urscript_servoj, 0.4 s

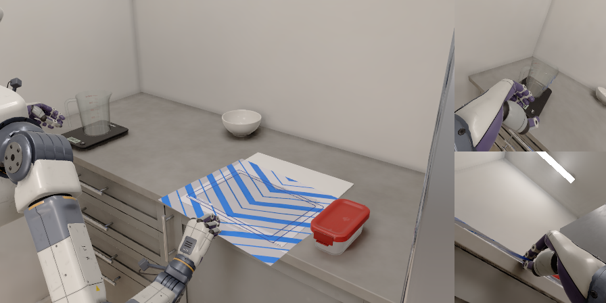R joints -24 44 -17 104 54 55 -23, 457 -321 9, 98 6 -17, 17 1 99, 0, tips 16 36 126, 24 47 125, 8 50 127, -10 43 56, -22 42 51. L joints 26 105 -57 138 -7 -38 173, 464 365 127, 63 -52 -57, -64 -77 0, 34, tips 15 -22 124, 21 -71 126, 4 -72 125, -13 -72 122, -28 -73 109. Torso joints 730. Base. Camera -324 -1005 714, 70 57 -43, 63 -78 -1
servoj([-0.4260, 0.7674, -0.3025, 1.8123, 0.9441, 0.9608, -0.3991]) # right
rq_move(255) # right
set_thumb([0.016, 0.036, 0.126]) # right
set_index([0.024, 0.047, 0.125]) # right
set_middle([0.008, 0.050, 0.127]) # right
set_ring([-0.010, 0.043, 0.056]) # right
set_little([-0.022, 0.042, 0.051]) # right
servoj([0.4520, 1.8380, -0.9948, 2.4054, -0.1266, -0.6690, 3.0152]) # left
rq_move(165) # left
set_thumb([0.015, -0.022, 0.124]) # left
set_index([0.021, -0.071, 0.126]) # left
set_middle([0.004, -0.072, 0.125]) # left
set_ring([-0.013, -0.072, 0.122]) # left
set_little([-0.028, -0.073, 0.109]) # left
set_torso([0.730])
set_base([0.000, 0.000, 0.0000])

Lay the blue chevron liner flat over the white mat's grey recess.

servoj([-0.4218, 0.7676, -0.3069, 1.8059, 0.9450, 0.9610, -0.3984]) # right
set_thumb([0.015, 0.037, 0.123]) # right
set_index([0.025, 0.059, 0.126]) # right
set_middle([0.007, 0.059, 0.125]) # right
set_ring([-0.010, 0.042, 0.059]) # right
set_little([-0.021, 0.040, 0.053]) # right
rq_move(164) # left
set_index([0.021, -0.072, 0.126]) # left
set_middle([0.004, -0.071, 0.126]) # left
set_base([0.000, 0.000, 0.0001])
